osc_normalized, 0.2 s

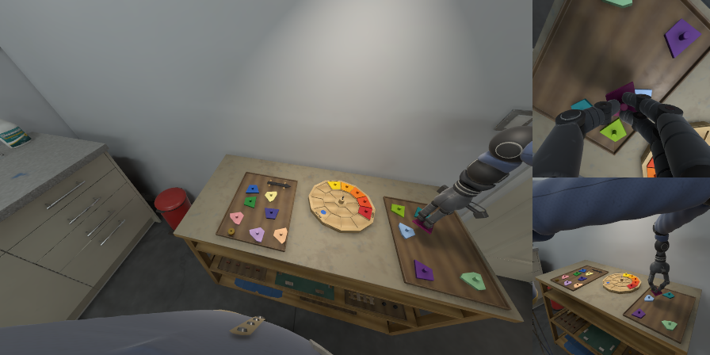R 710 -442 93, 0 0 -100, -62 79 -1, 0, tips 0 -13 176, 15 11 178, -15 8 177. Base. Camera 133 21 707, 67 25 -70, 35 -94 -1

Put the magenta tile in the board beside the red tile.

[-0.022, 0.133, 0.002, -0.002, -0.002, 0.207, 1.00, 0.000, 0.000, 0.000, 0.000, 0.000, 0.000, 0.000, 0.000, 0.000, 0.000, 0.000, 0.000]
